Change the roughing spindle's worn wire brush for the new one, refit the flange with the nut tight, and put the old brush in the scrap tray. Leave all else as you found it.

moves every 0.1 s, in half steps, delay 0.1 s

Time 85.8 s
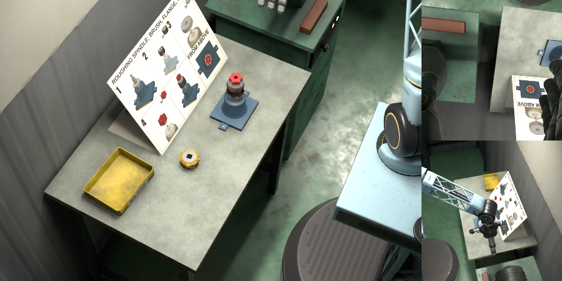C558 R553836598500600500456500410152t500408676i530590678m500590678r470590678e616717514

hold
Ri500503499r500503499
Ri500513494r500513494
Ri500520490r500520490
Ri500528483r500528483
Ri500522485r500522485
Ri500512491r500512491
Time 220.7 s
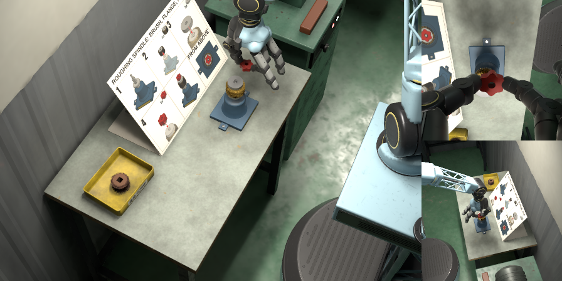C558 R524861545500600500585500447026t500474675i530595676m500524677r470608670e611720520

R481506482500496500500
R484510487
R486510489
R491510492
R498510498
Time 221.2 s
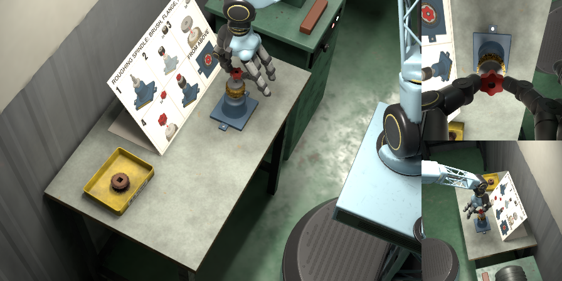C558 R518863539500600500588500452026t500474675i530595676m500524677r470608670e607722522

R502512500
R502510498
R500506498
hold
hold
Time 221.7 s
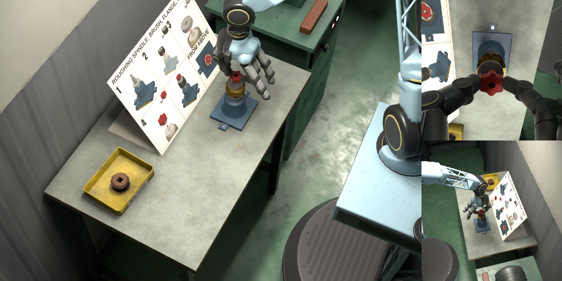C558 R518866539500600500588500452026t500474675i530595676m500524677r470608670e606722524

R500500502
R497500504
R498502502
R500502500
R500502500
R500502502
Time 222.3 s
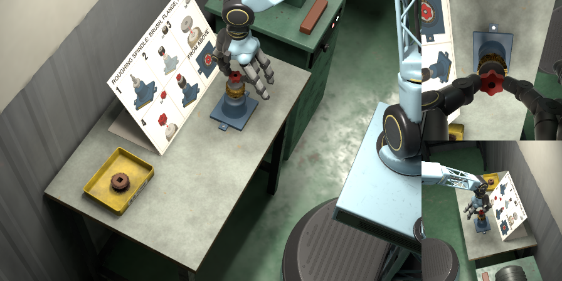C558 R517866539500600500588500452026t500474675i530595676m500524677r470608670e605723524

hold
hold
hold
R502502500
hold
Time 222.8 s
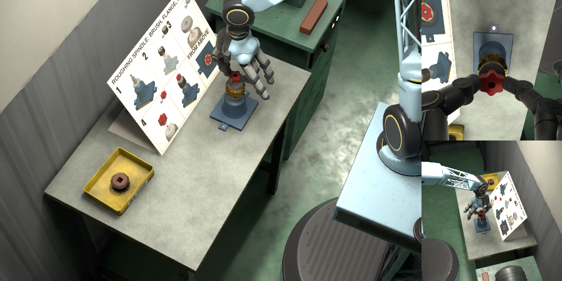C558 R517866539500600500588500452026t500474675i530595676m500524677r470608670e605723525

R502502498
R500504498
hold
R500502498
hold
R502504498
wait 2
R502504498500516500500
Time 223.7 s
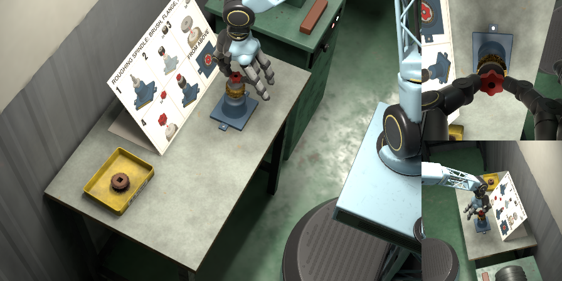C558 R518867539500600500588500452026t500474675i530595676m500523677r470608670e605723525

R502504498500530500500
R500504498500534500500
R500504500500534500500
R500504500500536500500
R500502500500536500500
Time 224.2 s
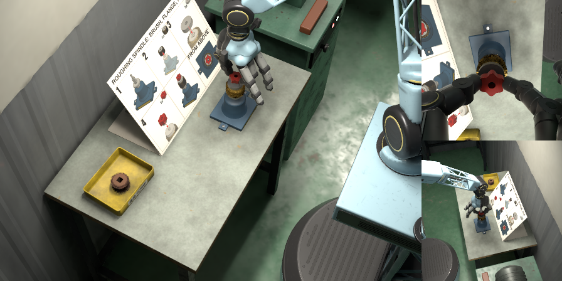C558 R518867539500600500574500433026t500474675i530595676m500524677r470608670e604722522

R500504500500534500500
R500504498500534500500
R498504498500536500500
R498504500500536500500
R498504500500536500500
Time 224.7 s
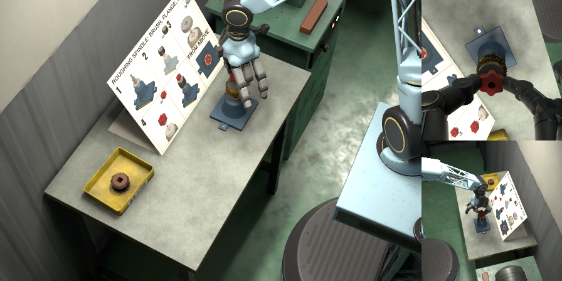C558 R518867539500600500548500412026t500474675i530595676m500524677r470608670e602721519

R498504498500536502500
R498504500500534502500
R498504500500534500500
R498504500500536500500
R498504500500540500500
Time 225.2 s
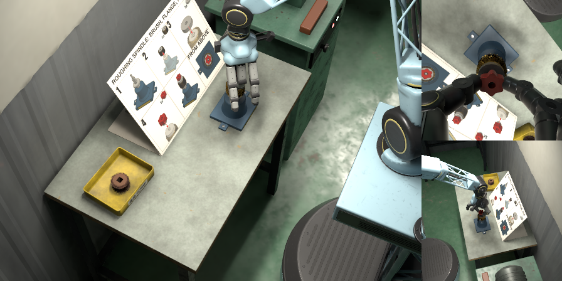C558 R518867539500600500518500402026t500474675i530595676m500524677r470608670e600720516

R498504500500560500500
R498504502500582500500
R498504500502590500500
R498504502502592500500
R498504502500592500500
